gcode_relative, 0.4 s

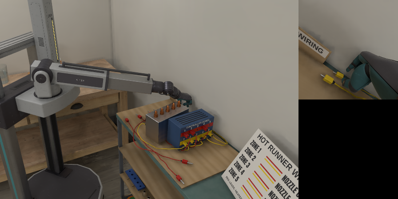R 757 464 905, 13 16 -98, 62 76 20, 7, tips 15 29 122, 15 66 123, 7 36 86, -8 31 78, -18 32 70. Base. Camera 1206 -1182 1884, -35 80 -48, 92 40 1

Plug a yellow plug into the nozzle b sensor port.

G91 G1 X-0.9 Y1.8 Z-0.9
